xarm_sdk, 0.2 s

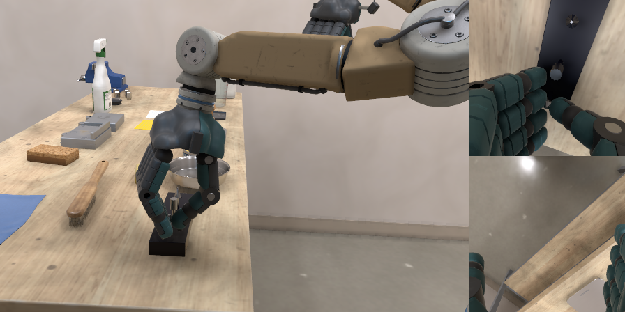R 623 23 275, 0 0 -100, 0 100 0, 156, tips 0 -96 181, 43 93 184, 14 93 184, -14 93 184, -43 93 184. L 473 683 67, 3 22 -97, -50 -84 -21, 2, tips 0 17 179, 43 -11 183, 14 -11 183, -14 -11 183, -43 -11 183. Camera -35 1062 388, 66 -68 -32, -70 -71 6
right.set_servo_cartesian([623.1, 22.8, 275.3, -179.9, -0.2, 179.9])
right.set_gripper_position(850)
right.move_thumb(0.0, -95.8, 180.6)
right.move_index(42.7, 92.8, 183.7)
right.move_middle(14.2, 92.8, 183.7)
right.move_ring(-14.2, 92.8, 183.7)
right.move_little(-42.7, 92.8, 183.7)
left.set_servo_cartesian([472.8, 683.0, 67.5, -168.0, 5.0, -29.8])
left.set_gripper_position(10)
left.move_thumb(0.0, 16.7, 179.4)
left.move_index(42.7, -10.9, 183.1)
left.move_middle(14.2, -11.0, 183.1)
left.move_ring(-14.2, -10.9, 183.1)
left.move_little(-42.7, -10.9, 183.1)

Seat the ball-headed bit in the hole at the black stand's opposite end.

right.set_servo_cartesian([623.2, 22.8, 275.3, -179.9, -0.1, 179.9])
left.set_servo_cartesian([472.8, 682.8, 66.9, -168.1, 5.0, -29.8])
left.set_gripper_position(0)
left.move_thumb(0.0, 9.2, 176.4)
left.move_index(42.7, -7.5, 181.7)
left.move_middle(14.2, -6.5, 181.2)
left.move_ring(-14.2, -7.5, 181.7)
left.move_little(-42.7, -7.5, 181.7)
